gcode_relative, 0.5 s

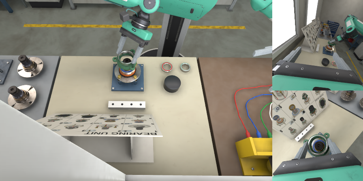R 488 -119 167, 59 -20 -78, -32 -95 0, 67. L 502 320 306, 40 -89 -24, -91 -41 3, 110. Camera 891 64 717, -43 -15 -89, -34 94 0

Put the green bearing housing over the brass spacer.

T1 G91 G1 X-0.4 Y-0.3 Z-37.6 A0.0 B0.0 C0.0 S55.8
T2 G91 G1 X0.1 Y-0.1 Z0.0
